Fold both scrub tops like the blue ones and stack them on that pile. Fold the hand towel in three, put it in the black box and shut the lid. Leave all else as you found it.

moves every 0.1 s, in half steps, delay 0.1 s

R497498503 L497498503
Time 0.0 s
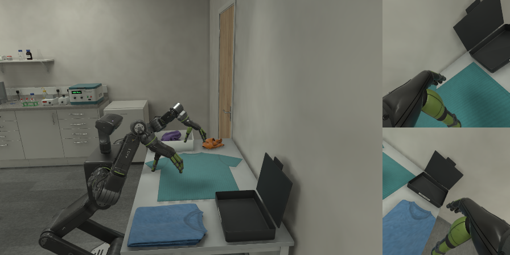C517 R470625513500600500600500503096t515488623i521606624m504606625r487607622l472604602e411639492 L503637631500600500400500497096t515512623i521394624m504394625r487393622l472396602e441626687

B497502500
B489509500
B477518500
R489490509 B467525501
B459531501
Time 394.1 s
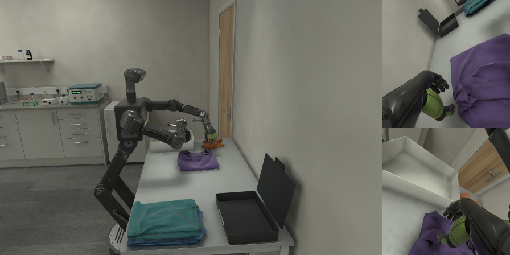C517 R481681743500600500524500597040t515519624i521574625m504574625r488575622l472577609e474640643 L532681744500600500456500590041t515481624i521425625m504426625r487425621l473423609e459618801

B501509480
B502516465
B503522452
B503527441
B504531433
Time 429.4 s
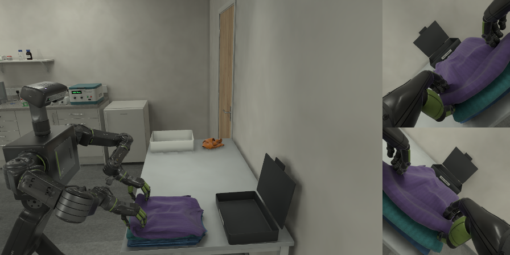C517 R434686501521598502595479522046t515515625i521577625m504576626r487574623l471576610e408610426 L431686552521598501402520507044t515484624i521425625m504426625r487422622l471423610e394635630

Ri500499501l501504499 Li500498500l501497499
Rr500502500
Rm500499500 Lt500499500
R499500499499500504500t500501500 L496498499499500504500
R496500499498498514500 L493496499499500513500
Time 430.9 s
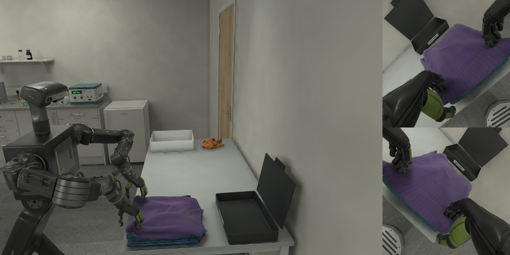C517 R426683501481598498595519523048t515515625i521578626m504578625r488579622l473581609e408599426 L422683551481598498402481506049t515485624i521422625m504421625r487421622l472419609e397629630

R494470500499500510500 L494470500500502508500
R497482500e499482501 L496484502
R497494500e500490500
L499498499
L499498499
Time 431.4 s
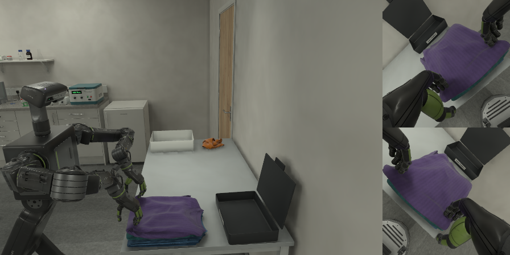C517 R425679501475597498594525522048t515515625i521578626m504578625r488579622l473581609e407593426 L421678551476597499403476507049t515485624i521422625m504421625r487421622l472419609e398626630

R501490499500500497500 L501490499
R507474498 L508476500500500497500
R514454500501500496500 L517454500498500496500
R521432501500500494500 L524432501500500494500e513460498
R526420502500500492500 L531420502501498493500e517450494
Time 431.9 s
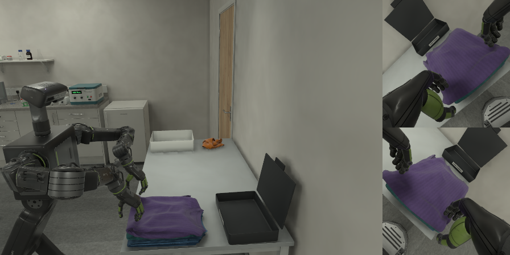C517 R428672501478597498595522522048t515515625i521578626m504578625r488579622l473581609e406591425 L424672551478597498403478507049t515485624i521422625m504421625r487421622l472419609e399624630

R531416502501500493500 L531416502501500493500
R533418501501500493500e482456496 L531416502500500494500
R530416498501500493500 L531416502500500494500
R523422499501500493500 L525426499501500493500
R517440500500500494500 L520442499500500494500
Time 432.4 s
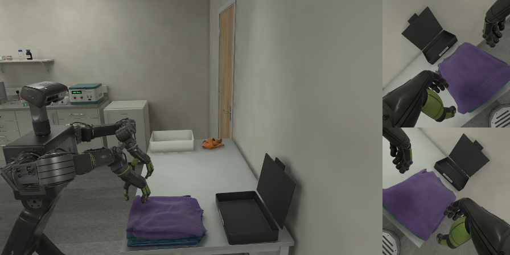C517 R437650501484599499596515523048t515515625i521578626m504578625r488579622l473581609e401579423 L434650552484599499401484506049t515485624i521422625m504421625r487421622l472419609e402612629

R510462501 L511462500500500497500
R504482501 L504482501
hold
hold
hold
hold
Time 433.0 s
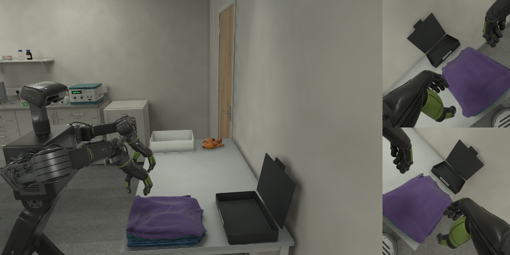C517 R439643501486599499596514523048t515515625i521578626m504578625r488579622l473581609e399576423 L436643552486599499401486506049t515485624i521422625m504421625r487421622l472419609e404608628

R497498500 L512502514500500497500t500505500i500495500m500495500r500495499l500495500
L529508530t500506500i500494500m500494500r500494499l501496500
L547516547501498496500
L560522559501496493500l500498500
L564532563501496493500
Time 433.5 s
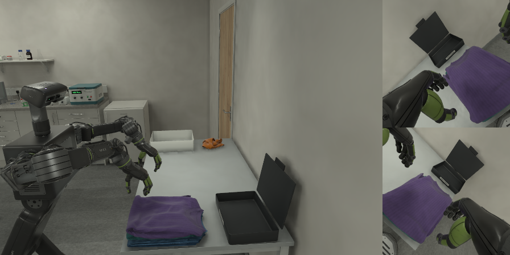C517 R439643501486599499596514523048t515515625i521578626m504578625r488579622l473581609e399576423 L444646559488599499401488505059t515490624i521416625m504416625r487415621l473415609e400609632

L567538560501496493500
L567544555500496492500
L566548546501496490500e490516507
L566554541503496491500
L566558535501496493500
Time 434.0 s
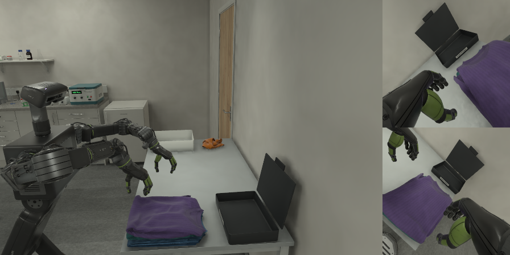C517 R439643501486599499596514523048t515515625i521578626m504578625r488579622l473581609e399576423 L463658574495600500400495502060t515491624i521416625m504416625r487415621l472413609e395614637

L563566529500494494500
L559572525500494494500
L549578521498496493500
L539584515498496493500
L526588505e509538476
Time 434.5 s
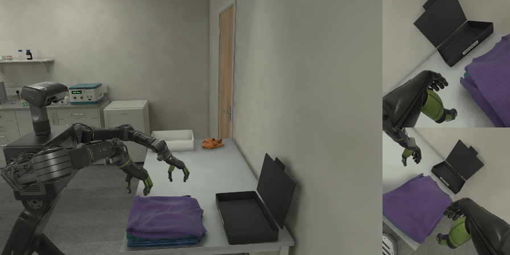C517 R439643501486599499596514523048t515515625i521578626m504578625r488579622l473581609e399576423 L479678582499600500400499498060t515491624i521416625m504415625r487415621l472413609e397622633

L515588493e515534470
L508574486
L501554484
L498526490
L498506496
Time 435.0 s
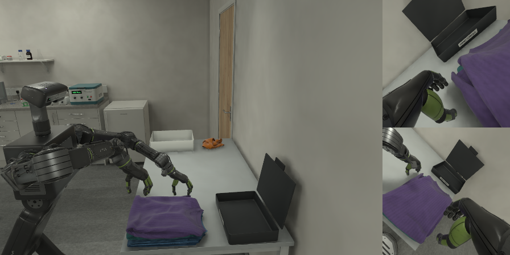C517 R439643501486599499596514523048t515515625i521578626m504578625r488579622l473581609e399576423 L482697580500600499400500497060t515491624i521416625m504415625r487415621l472413609e399631627

hold
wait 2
L498498493
L497498489
L497498486
L498496487501500499500
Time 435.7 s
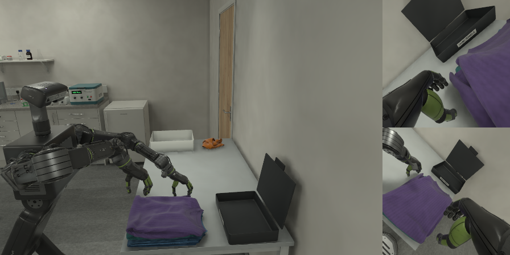C517 R439643501486599499596514523048t515515625i521578626m504578625r488579622l473581609e399576423 L483698579500600499400500497060t515491624i521416625m504415625r487415621l472413609e399632626

L498496487
L498498487
L498500487
L497498489
L497498489501498501500
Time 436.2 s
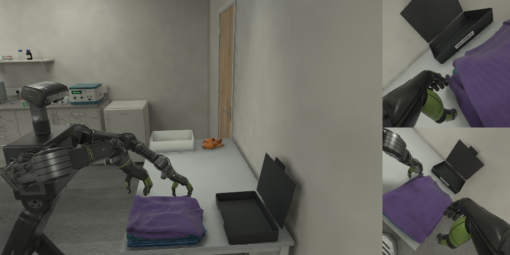C517 R439643501486599499596514523048t515515625i521578626m504578625r488579622l473581609e399576423 L483698576501600500400501497060t515491624i521416625m504415625r487415621l472413609e400633624

L498498487
L498498487
L497498489
L497498489
L498496487
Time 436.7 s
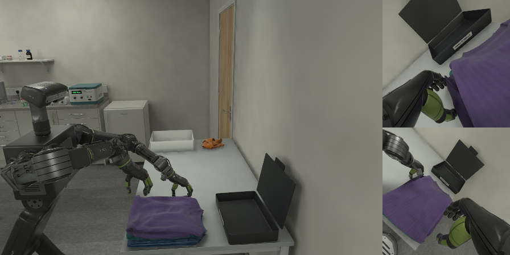C517 R439643501486599499596514523048t515515625i521578626m504578625r488579622l473581609e399576423 L482698573500600500400500496060t515491624i521416625m504415625r487415621l472413609e401633622

L498496487
L500496489
L500496489
L498496487
L498496487
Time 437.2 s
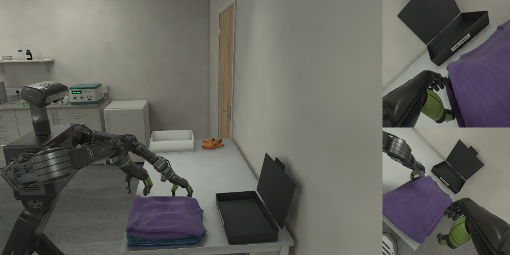C517 R439643501486599499596514523048t515515625i521578626m504578625r488579622l473581609e399576423 L483697570500600501400500496060t515491624i521416625m504415625r487415621l472413609e402634621

L497494489
L497494489
L497494489i500500501
L497494489
L498492487
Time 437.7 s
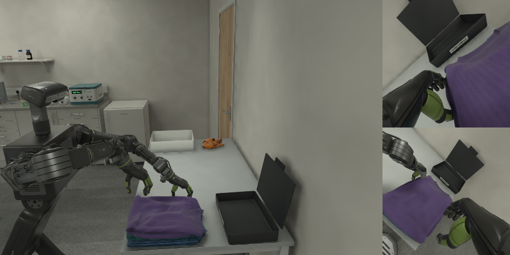C517 R439643501486599499596514523048t515515625i521578626m504578625r488579622l473581609e399576423 L482697567500600501400500496061t515491624i521415625m504415625r487415621l472413609e403634619

L498494487
L498494487i501501500
L498494490
hold
Li501500499
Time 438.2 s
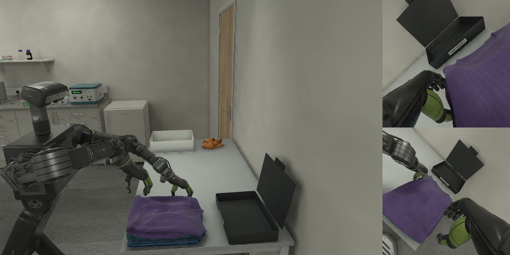C517 R439643501486599499596514523048t515515625i521578626m504578625r488579622l473581609e399576423 L483695564500600501400500496060t515491624i521416626m504415625r487415621l472413609e404634618

Lm499500500
Lt501500500
hold
L499494510
L501486523
L499470533m501500500e495478523
L498452537
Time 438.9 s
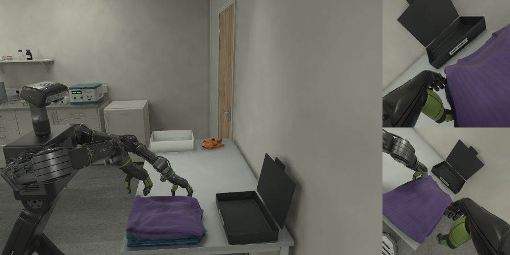C517 R439643501486599499596514523048t515515625i521578626m504578625r488579622l473581609e399576423 L483694566500600501400500496061t515491624i522416625m503415625r487415621l472413609e404633619

L495438537500502500500i499500500
L492432531
L489428523
L488428516
L486428512
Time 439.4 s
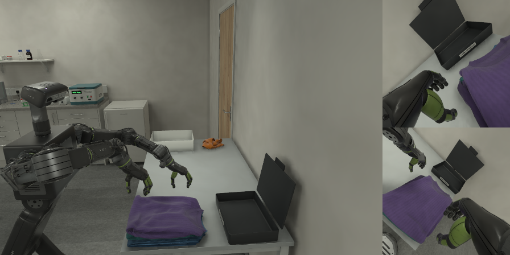C517 R439643501486599499596514523048t515515625i521578626m504578625r488579622l473581609e399576423 L482679574500600500400500497061t515491624i521416625m504415625r487415621l472413609e401625627

L486428509e498464514
L486438503
L486452500
L490472499
hold
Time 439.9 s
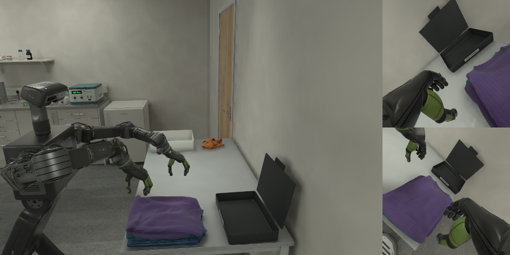C517 R439643501486599499596514523048t515515625i521578626m504578625r488579622l473581609e399576423 L478662576500600500400500497061t515491624i521416625m504415625r487415621l472413609e400617631

hold
L499498499
hold
Lt500489500i500492500m500489500r500489500l501496499
Lt499477501i500491500m500484500r500484499l500486495
Lt498480501i501484498m500483500r500484498l498486495
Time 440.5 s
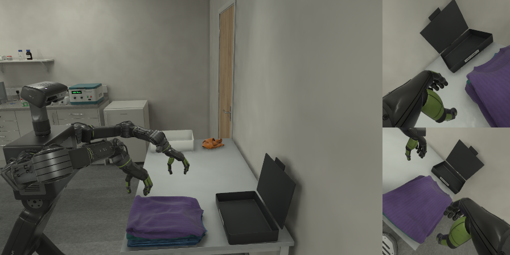C517 R439643501486599499596514523048t515515625i521578626m504578625r488579622l473581609e399576423 L478661576500600500400500497060t515486624i521412625m504410625r487410621l473411609e400617631

Lt500480500i502484497m500483498r499484497l496487495
Lt501487499i502484496m500483497r498484496l496490494
Lt501491499i502484495m500483496r498484495l497491495
Li501485494m500484495r499485493l498493495
Li501485493m500485494r499487494l497491493
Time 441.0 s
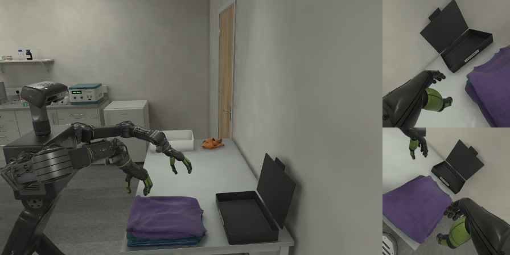C517 R439643501486599499596514523048t515515625i521578626m504578625r488579622l473581609e399576423 L478661576500600500400500497061t515461624i523388620m504383622r485384616l468392600e400617631

Li501485492m500488495r499490495l498493494
Li501486490m500491496r499494497l498492493
Li501489492m500494498r500495497
Lm500495498r500496498l499497497
Li501495495m500495498r500496498
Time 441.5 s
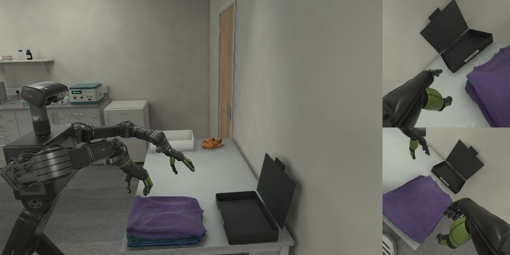C517 R439643501486599499596514523048t515515625i521578626m504578625r488579622l473581609e399576423 L478661576500600500400500497079t515461624i525368609m504366616r484370609l465381591e400617631

L497498500499500499500t500499500i500498498m500495498r500497499
L497502503497506494500t500498499m500495498r500497498
L496508507497514489500t500501500i500497497m500496498r500497498
L495514509495520482500t499504501m500497498
L493518507494524478500
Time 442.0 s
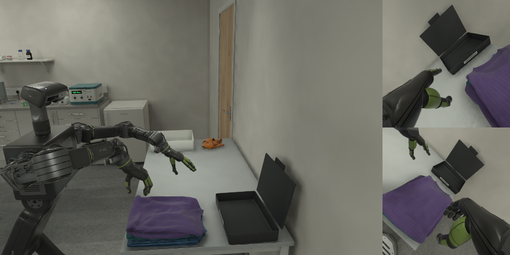C517 R439643501486599499596514523048t515515625i521578626m504578625r488579622l473581609e399576423 L478662577506600498400506504083t515460624i525366607m504359613r484365606l465381590e397618634

L493520507492526476500t499505502
L496520507492526476500t499507502
L497522506492528476500t499508502
L499524504494528478500t499508501
L497526506494526478500
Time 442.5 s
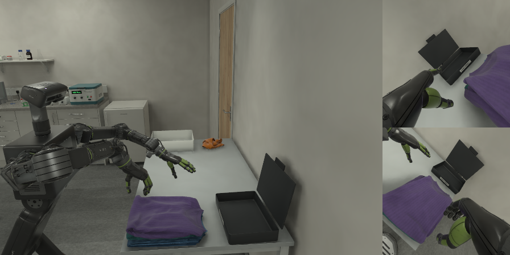C517 R439643501486599499596514523048t515515625i521578626m504578625r488579622l473581609e399576423 L478668579525596488408528527094t513470627i525366607m504358612r484364606l465381590e387623641

L496526504492526476500
L496528502492528476500
L497528500492528476500
L499528499490526479500
L501528501487526482500e535456489
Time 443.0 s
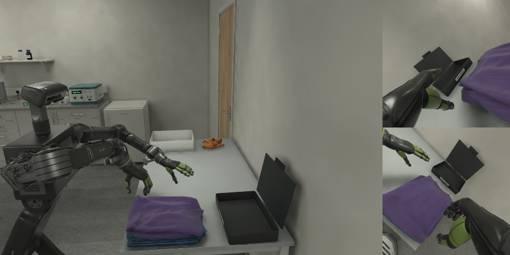C517 R439643501486599499596514523048t515515625i521578626m504578625r488579622l473581609e399576423 L478676579540588473425548546096t513474627i525365607m504358612r484364606l465381590e381625645

L504528501485526483500e545460479
L500532497485530486500
L501536496485530486500
L501538493485530486500
L501538493485530486500
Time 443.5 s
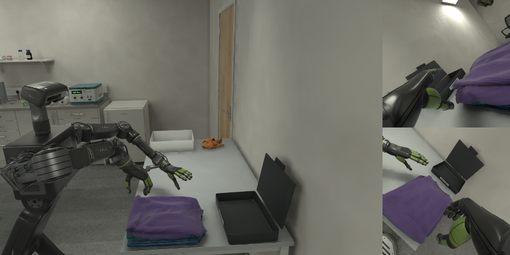C517 R439643501486599499596514523048t515515625i521578626m504578625r488579622l473581609e399576423 L480684579543578454445563554096t513474627i525365607m504358612r484364606l465381590e391619639

L501538493487528488500
L503530491488524489500
L500520492491516492500
L500508494496508496500
hold
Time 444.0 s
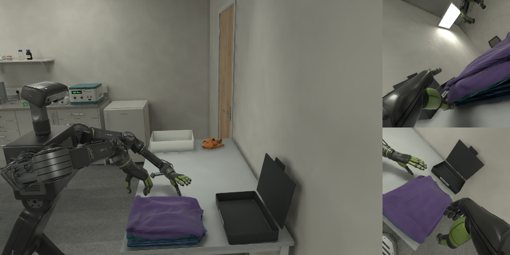C517 R439643501486599499596514523048t515515625i521578626m504578625r488579622l473581609e399576423 L481693576537567436466575557096t513474627i525365606m504358612r484364606l465381590e400632626

hold
hold
hold
L498494496
L500494492
L501494487
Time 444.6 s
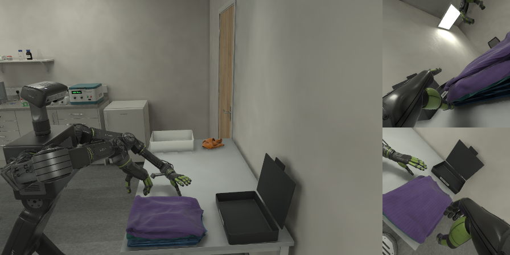C517 R439643501486599499596514523048t515515625i521578626m504578625r488579622l473581609e399576423 L481693576537567435466575557096t513474627i525365606m504358612r484364606l465381590e400633624

L501494487
L503492489501500499500
L503492489
L503492489
L501492490
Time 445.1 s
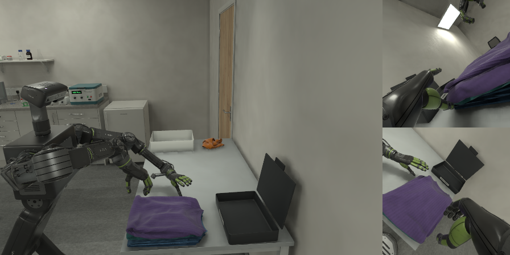C517 R439643501486599499596514523048t515515625i521578626m504578625r488579622l473581609e399576423 L482692573538567436466574558096t513474627i525365606m504358612r484364606l465381590e401632624

L500492489
L501494487
L503494489
L501492490i500499499
L501492490
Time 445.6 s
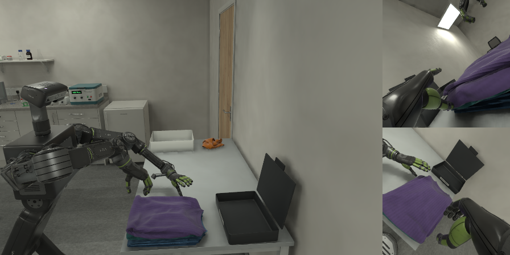C517 R439643501486599499596514523048t515515625i521578626m504578625r488579622l473581609e399576423 L483691570538567436466574558096t513474627i525365606m504358612r484364606l465381590e401632623

L500494489
L500494489
L501492490
L503492489
L501494487
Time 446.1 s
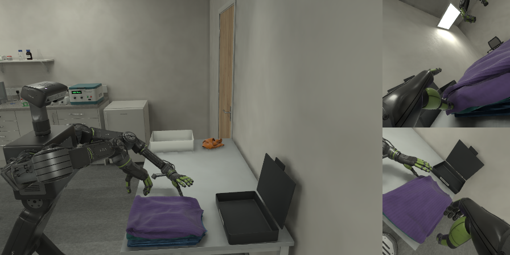C517 R439643501486599499596514523048t515515625i521578626m504578625r488579622l473581609e399576423 L484690568538567436466574558096t513474627i525365606m504358612r484364606l465381590e402631623

L501494487
L501494487
L501494487
L501494490
L501494490
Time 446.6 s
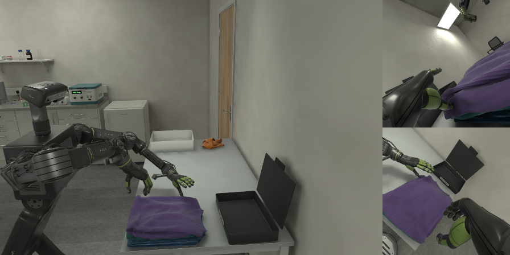C517 R439643501486599499596514523048t515515625i521578626m504578625r488579622l473581609e399576423 L485689565538567436466574558096t513474627i525365606m504358612r484364606l465381590e403631622

L503494489
L501492487
L501492487
L501494487
L501494487
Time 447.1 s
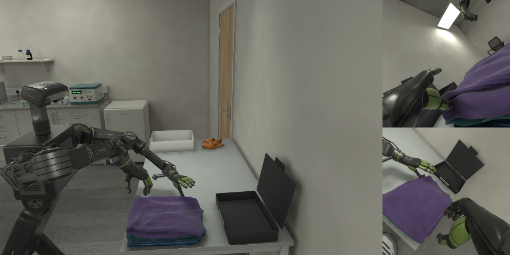C517 R439643501486599499596514523048t515515625i521578626m504578625r488579622l473581609e399576423 L486688562538567436466574558096t513474627i525365606m504358612r484364606l465381590e404631621

L503494489
L501496490e508492488
L500496489e510494490
L500496489e505500491
L501496487
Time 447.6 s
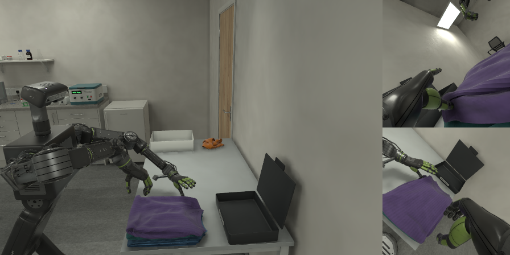C517 R439643501486599499596514523048t515515625i521578626m504578625r488579622l473581609e399576423 L487688559538567436466574558096t513475627i525365606m504358612r484364606l465381590e405629619

L501496487
L501498487
L501496490
L501496490
L503496489
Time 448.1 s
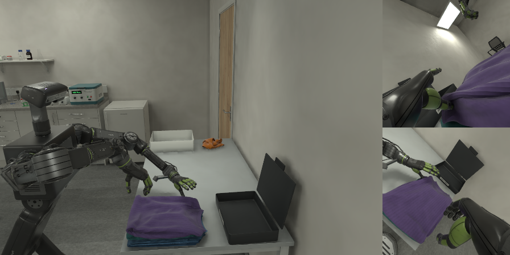C517 R439643501486599499596514523048t515515625i521578626m504578625r488579622l473581609e399576423 L488687556537567436466574558096t513475627i525365606m504358612r484364606l465381590e406630618

L503496489
L503496489
L503496489
L503496489
L503496489
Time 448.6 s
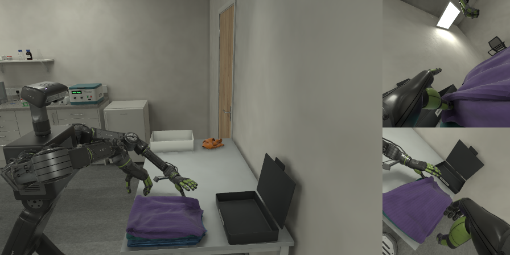C517 R439643501486599499596514523048t515515625i521578626m504578625r488579622l473581609e399576423 L489687553537567436466574558096t513475627i525365606m504358612r484364606l465381590e407630616

L501496487
L500496489
L500496489
L501496487
L501498487
